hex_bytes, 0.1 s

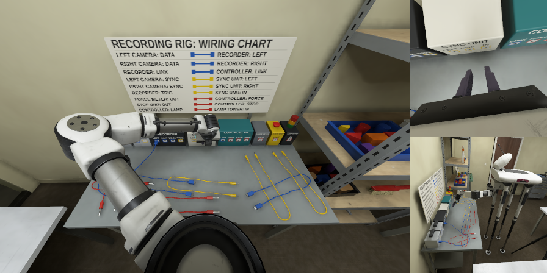R 6 550 495, -5 91 41, 99 0 12, 28. Base. Head 0 46. Camera 668, 0 72 70, 100 0 0

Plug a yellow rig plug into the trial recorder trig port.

7C594A7FB8107FE7E9BF6800800800800800
